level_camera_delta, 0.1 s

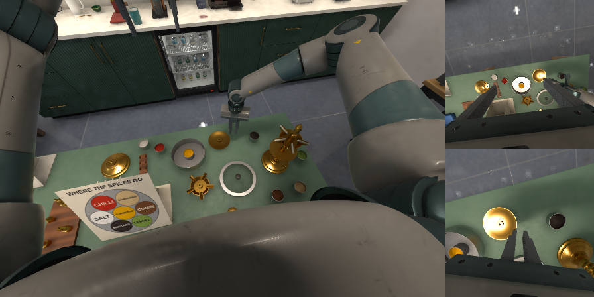R 57 653 484, 0 100 0, 99 0 -16, 17. L -218 224 578, 0 100 0, 98 0 21, 128. Base. Head -12 60. Camera 763, 0 87 50, 100 0 0

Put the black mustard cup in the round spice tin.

R561503518500499500500 L500500500500500500500 B500500500
